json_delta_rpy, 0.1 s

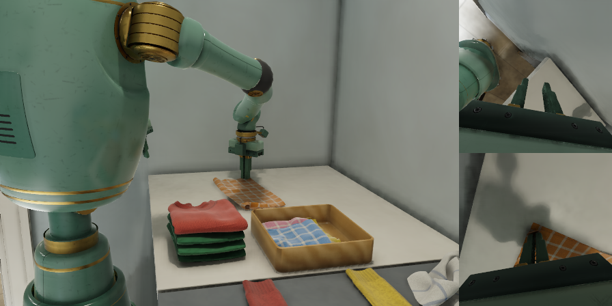R 557 -204 820, 0 0 -100, -11 -99 0, 4. L 375 88 887, 30 0 -95, 91 -30 29, 30. Base. Camera -654 -786 1222, 86 46 -24, 47 -88 1

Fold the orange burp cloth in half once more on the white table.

{"right": {"position": {"x": 1.0, "y": 0.7, "z": -3.7}, "rotation": {"roll": -0.1, "pitch": -0.3, "yaw": 0.1}, "grip": 0.07}}
